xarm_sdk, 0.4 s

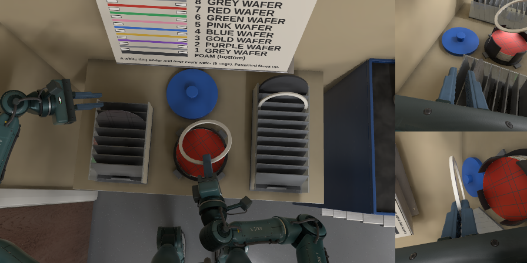R 397 10 1024, 88 13 -46, -43 -20 -88, 4. L 543 320 1035, 25 -77 -58, -97 -23 -12, 16. Base. Camera 309 29 1957, 17 1 -98, 6 -100 0
right.set_servo_cartesian([397.3, 10.2, 1023.9, -117.3, -7.0, -77.9])
right.set_gripper_position(29)
left.set_servo_cartesian([543.4, 319.8, 1035.2, -168.3, -53.7, -86.1])
left.set_gripper_position(124)
base.move(0.0, 0.0, 0.0)

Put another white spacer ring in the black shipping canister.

right.set_servo_cartesian([367.1, 23.5, 996.1, -118.1, -0.6, -84.3])
right.set_gripper_position(0)
left.set_servo_cartesian([520.0, 360.6, 1005.9, -183.6, -45.3, -87.4])
base.move(0.2, 0.0, 0.0)
